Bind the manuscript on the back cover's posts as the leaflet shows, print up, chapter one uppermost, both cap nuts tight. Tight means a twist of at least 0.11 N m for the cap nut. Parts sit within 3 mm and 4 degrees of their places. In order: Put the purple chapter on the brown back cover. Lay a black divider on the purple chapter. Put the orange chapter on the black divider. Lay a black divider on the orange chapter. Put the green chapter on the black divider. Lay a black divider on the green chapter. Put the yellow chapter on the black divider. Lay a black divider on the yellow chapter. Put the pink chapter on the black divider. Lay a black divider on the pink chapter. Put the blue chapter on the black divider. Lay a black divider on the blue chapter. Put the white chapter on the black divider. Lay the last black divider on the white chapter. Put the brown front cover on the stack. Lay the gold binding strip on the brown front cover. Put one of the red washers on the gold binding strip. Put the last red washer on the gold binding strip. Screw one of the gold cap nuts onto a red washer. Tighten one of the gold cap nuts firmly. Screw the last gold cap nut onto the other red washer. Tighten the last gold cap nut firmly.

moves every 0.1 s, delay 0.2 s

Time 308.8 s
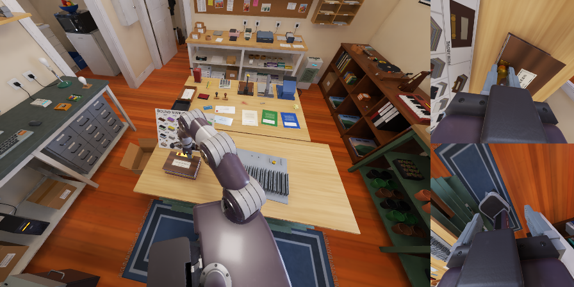C553 R596653144500600500460500408094e565541170 L457706380500600500490500401024e481594347 E580553

L500501499500519500500
hold
L500501499500500500500
L500501499500500500515
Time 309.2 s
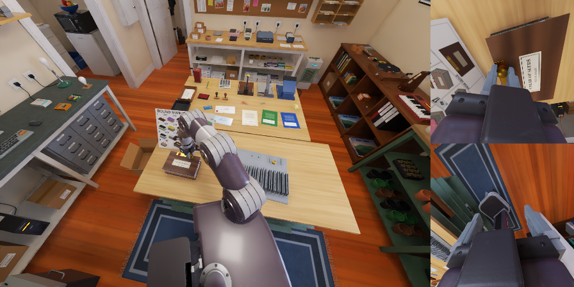C553 R596653144500600500460500408094e565541170 L457706380500600500436500423024e481594347 E580553

L500501499500500500509
hold
hold
hold
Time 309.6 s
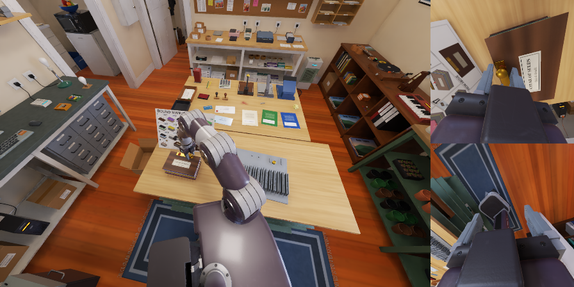C553 R596653144500600500460500408094e565541170 L457706380501600500435500424034e481594347 E580553

L501500500500484500500
L501500500500461500500
L501500500500448501500
L500501500500444500500
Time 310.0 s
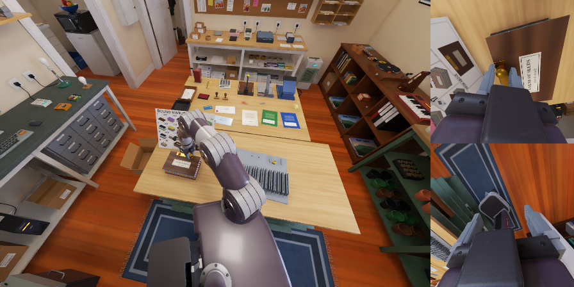C553 R596653144500600500460500408094e565541170 L457706380501600500443500418033e481594347 E580553

L500501500500443500500
L501500499500443500500
L501500499500443500500
L501500499500443500500
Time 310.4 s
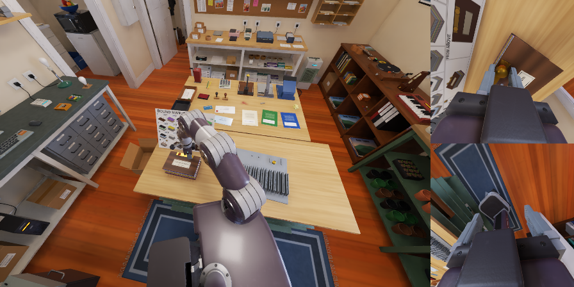C553 R596653144500600500460500408094e565541170 L456706380500600500511500401033e481594347 E580553

L501501500500443500500
L501501500500443499500
L500500499500444499500
L500500499499444500500
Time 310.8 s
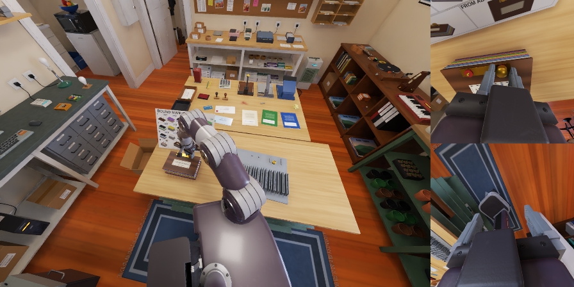C553 R596653144500600500460500408094e565541170 L457706380500600500584500445033e481594347 E580553

L501501500499444500500
L501501500500444500500
L500500500500443500500
L500500499500443500500
